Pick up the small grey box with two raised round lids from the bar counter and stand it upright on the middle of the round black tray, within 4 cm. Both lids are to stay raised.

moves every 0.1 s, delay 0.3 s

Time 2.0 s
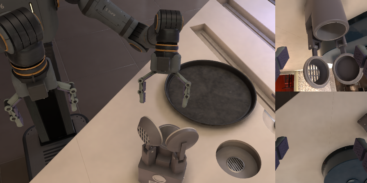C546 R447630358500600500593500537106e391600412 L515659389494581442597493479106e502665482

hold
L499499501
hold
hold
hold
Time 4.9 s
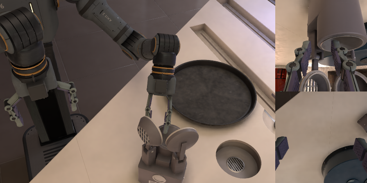C546 R447630358500600500593500537106e391600412 L511672380490577437599500485035e493674479

L498505496499500500500
hold
hold
L499498501500500499465
hold
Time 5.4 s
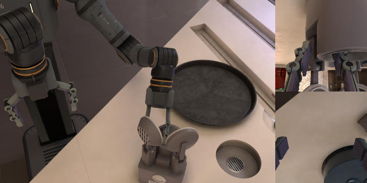C546 R447630358500600500593500537106e391600412 L511678376490576435599501485035e490677478

hold
L498499501
hold
hold
hold
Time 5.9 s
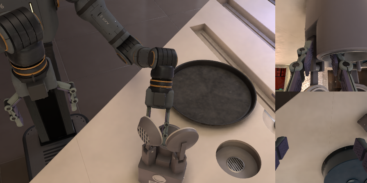C546 R447630358500600500593500537106e391600412 L511678376491576435599500485023e490677478

L498495501
L498491501
L498483501
L498475501499500500500
L498468501
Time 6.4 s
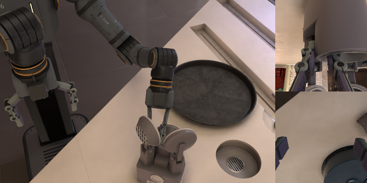C546 R447630358500600500593500537106e391600412 L511678376490576435599500486016e490677478

L498466502
L498470502
L498477502
L498487501
hold
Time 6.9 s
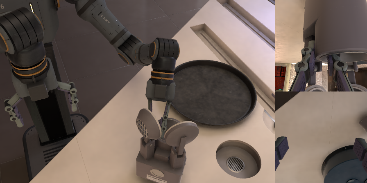C546 R447630358500600500593500537106e391599412 L511668376490577437599501485016e492673474

hold
L498496502
L498495502498500499500
hold
L501496505497498499500
L504496509498496499500
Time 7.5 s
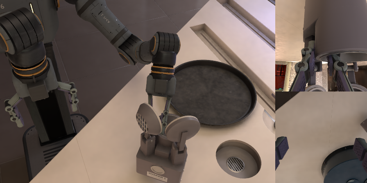C546 R447630358500600500593500537106e391599412 L511665376490576436599501485016e493671472

L509496515498493499500
L513495520499490499500
L517496525498486499500
L520496528499483499500
L522497530499480499500
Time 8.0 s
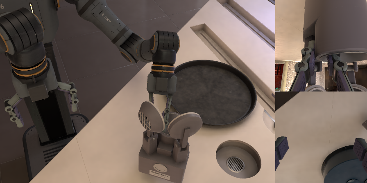C546 R447630358500600500593500537106e391599412 L512665378493576435599501490016e494671475

L522496530499479499500
L521496529499478499500
L520496528499479499500
L520496527499479499500
L519496526499479498500
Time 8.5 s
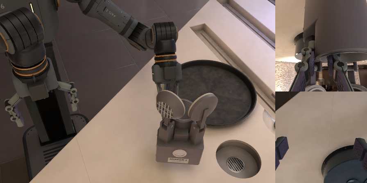C546 R447630358500600500593500537106e391599412 L522665389510575435599501516016e502668491

L519496527500478498500
L518496526500478498500
L518496526499479499500
L517496526499479499500
L518496526499478498500
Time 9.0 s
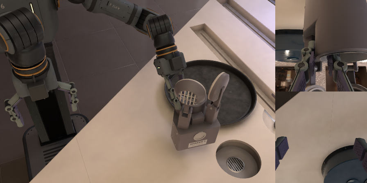C546 R447630358500600500593500537106e391600412 L531665400531576442588501548016e507661504

L517495526500478498500
L517496526500478498500
L517496527500479499500
L518496527500478498500
L518496528500478498500
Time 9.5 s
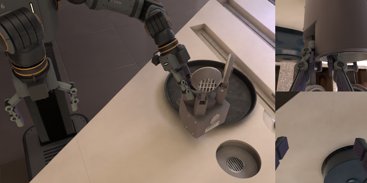C546 R447630358500600500593500537106e391600412 L540665411548575455567501574016e510654511

L518496528500478498500
L518496528500479499500
L519496530500479499500
L520496531500478498500
L520498532500479498500
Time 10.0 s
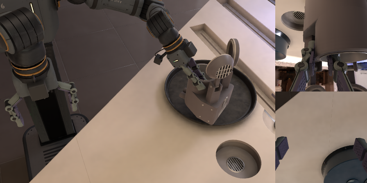C546 R447630358500600500593500537106e391600412 L549665422560576474539501592016e510653511

L519501531501480498500
L518505529501483498500
L515510527501485498500
L511515522500489499500
L506517517501493499500
